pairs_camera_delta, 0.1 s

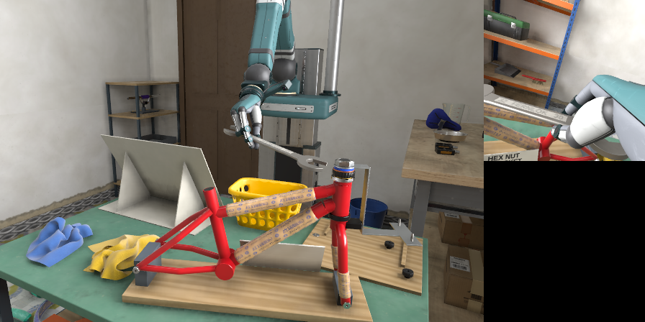R 26 -41 823, 20 96 -21, -63 -4 -77, 0, tips 15 38 123, 16 54 125, 6 46 63. Base. Camera 1234, 2 -97 -26

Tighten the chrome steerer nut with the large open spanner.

position x=+6 y=-2 z=+0 rotation rx=-4.2 ry=+0.6 rz=-0.5 thumb thumb_x=+1 thumb_y=+17 thumb_z=-6 index index_x=+4 index_y=-19 index_z=-8 middle middle_x=+0 middle_y=+0 middle_z=+0 | base forward=+0 left=+0 turn_left=+0.0
